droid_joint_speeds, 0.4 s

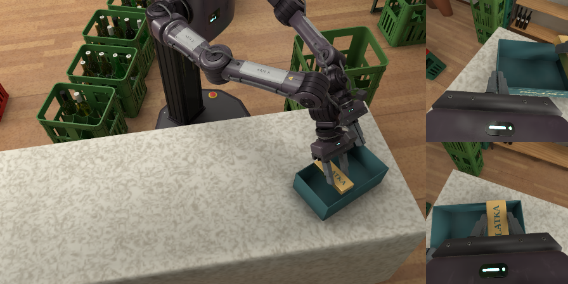R joints 93 19 -78 29 -67 -30 109, 789 -320 121, 51 -27 -82, -36 -93 9, 45. L joints 75 -15 -54 27 -27 -38 62, 785 -142 86, 72 -27 -64, -35 -94 0, 2. Torso joints 575. Camera 887 -965 1083, -39 45 -81, 80 60 -5

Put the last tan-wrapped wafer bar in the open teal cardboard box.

[-0.07, 0.04, 0.00, 0.08, 0.04, -0.02, 0.03, 0.65, 0.00, 0.00, 0.00, -0.01, 0.00, 0.00, 0.00, 0.97, 0.000]
